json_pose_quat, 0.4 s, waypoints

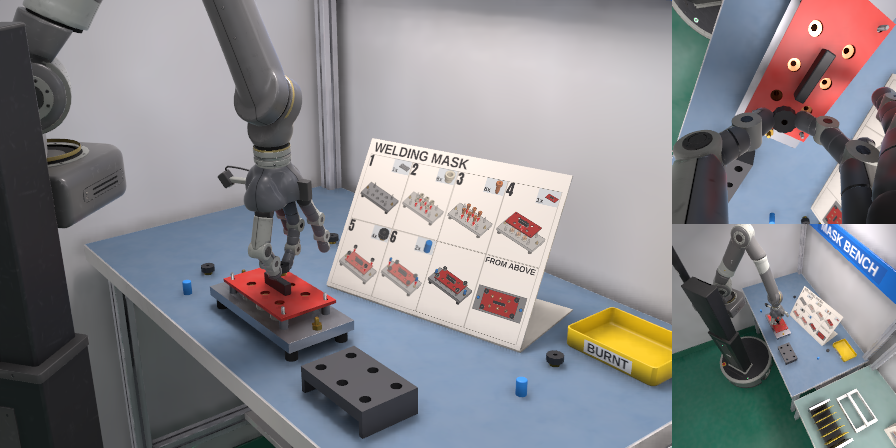R 172 -354 140, 5 0 -100, 98 -17 5, 19, tips 0 -22 175, 30 95 176, 0 20 177, -30 95 176. Base. Camera -993 -842 685, 89 30 -36, 31 -95 -3
{"arm": {"position": [0.172, -0.354, 0.140], "rotation": [0.015, 0.766, 0.643, 0.020], "gripper": 0.019, "thumb": [0.000, -0.022, 0.175], "index": [0.030, 0.095, 0.176], "middle": [0.000, 0.020, 0.177], "ring": [-0.030, 0.095, 0.176]}, "base": [0.000, 0.000, 0.000]}

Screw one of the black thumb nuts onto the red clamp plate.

{"arm": {"position": [0.129, -0.374, 0.125], "rotation": [0.015, 0.751, 0.660, 0.015], "gripper": 0.004, "thumb": [0.000, 0.005, 0.163], "middle": [0.000, -0.022, 0.155]}}
